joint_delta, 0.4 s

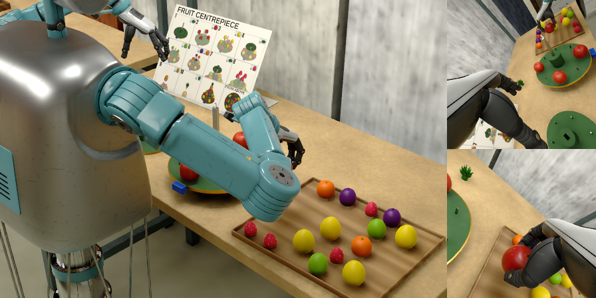R joints 34 57 -44 126 28 -83 65, 441 -279 996, 0 0 -100, 98 -20 0, 47, tips 16 16 124, 21 77 125, 4 77 125. L joints 63 58 -44 108 90 -77 -15, 459 240 1142, 0 0 -100, -53 85 0, 96, tips 15 12 123, 21 -106 124, 4 -106 125. Torso joints 405. Base. Camera -697 -1176 1897, 62 60 -51, 69 -73 -2

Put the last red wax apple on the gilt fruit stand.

R560349422489431395515485t500526494i499483497m501488497 L499500500500500501499500 B500500500
